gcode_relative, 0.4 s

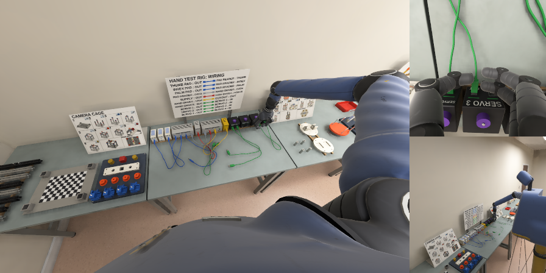R 775 -628 45, 0 0 -100, 0 100 0, 13, tips 0 -19 159, 15 16 160, -15 17 160. Base. Head -12 52. Camera 131 -25 890, 60 -12 -79, -21 -98 0

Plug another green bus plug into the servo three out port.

G91 G1 X0.6 Y1.4 Z0.4 A0.0 B0.0 C0.0 S12.3
